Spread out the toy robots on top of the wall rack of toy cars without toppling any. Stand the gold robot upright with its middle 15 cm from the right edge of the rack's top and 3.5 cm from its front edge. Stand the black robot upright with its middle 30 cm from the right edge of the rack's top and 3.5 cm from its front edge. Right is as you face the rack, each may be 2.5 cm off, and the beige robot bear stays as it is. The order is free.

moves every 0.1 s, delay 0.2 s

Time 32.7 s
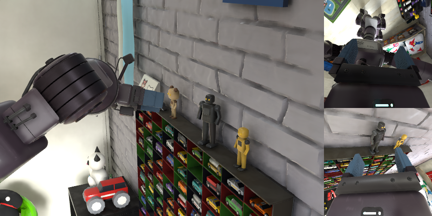C519 R495576485598520501510456411079e458541402 L368544478500600500592500462094e304538520

hold
hold
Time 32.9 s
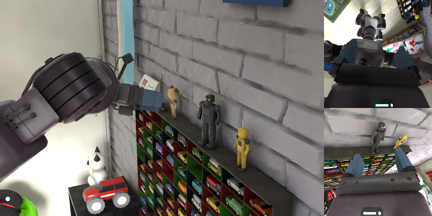C519 R495576486598520501510456411079e458541402 L368544478500600500592500462094e304538520

hold
hold
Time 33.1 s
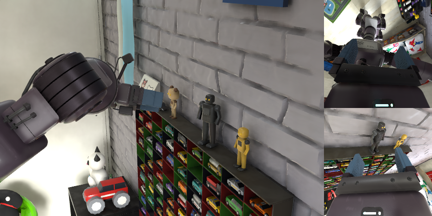C519 R495576486598520501510456411079e458541402 L368544478500600500592500462094e304538520

hold
hold
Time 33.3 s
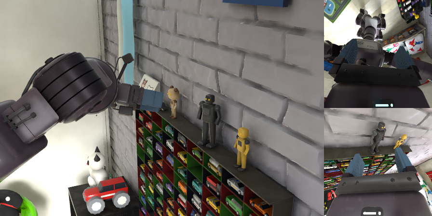C519 R495576486598520501510456411079e458541402 L368544478500600500592500462094e304538520

hold
hold
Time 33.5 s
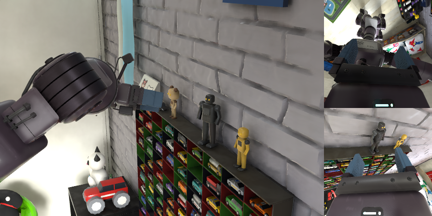C519 R495576486598520501510456411079e458541402 L368544478500600500592500462094e304538520

hold
hold
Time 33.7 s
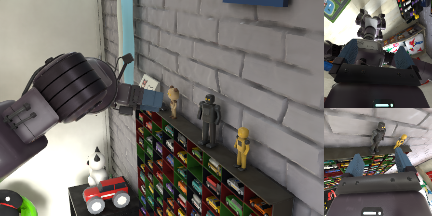C519 R495576486598520501510456411079e458541402 L368544478500600500592500462094e304538520

done
